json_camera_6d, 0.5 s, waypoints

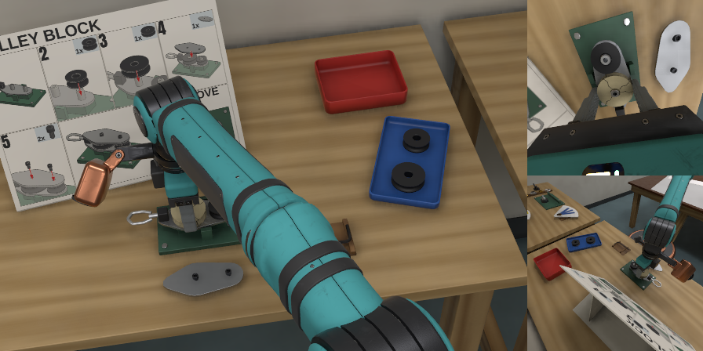R -124 56 1296, 6 67 74, 13 73 -67, 57. Base. Camera 1877, -6 -67 -74
{"arm": {"position": [-0.124, 0.056, 1.296], "rotation": [0.990, -0.135, 0.040, 0.127, 0.727, -0.675], "gripper": 0.057}, "base": [0.000, 0.000, 0.000]}

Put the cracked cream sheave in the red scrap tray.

{"arm": {"position": [-0.122, 0.027, 1.271], "rotation": [0.990, -0.134, 0.041, 0.126, 0.728, -0.674], "gripper": 0.047}, "base": [0.000, 0.000, 0.000]}
